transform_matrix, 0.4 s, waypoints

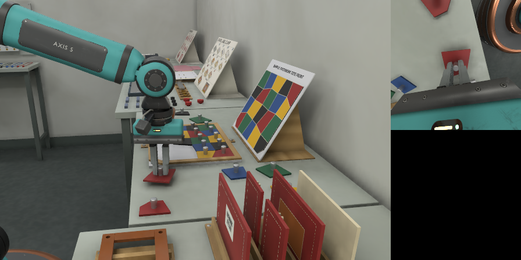R 531 114 33, 0 0 -100, -99 -12 0, 13. Camera 744 -624 383, -16 94 -31, 99 17 -1
matrix: 0.118 -0.993 0.000 0.531 -0.993 -0.118 0.002 0.114 -0.002 -0.001 -1.000 0.033; gripper: 0.013

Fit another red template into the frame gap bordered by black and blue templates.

matrix: -0.440 -0.898 0.004 0.537 -0.898 0.440 0.005 0.195 -0.006 -0.002 -1.000 0.067; gripper: 0.000
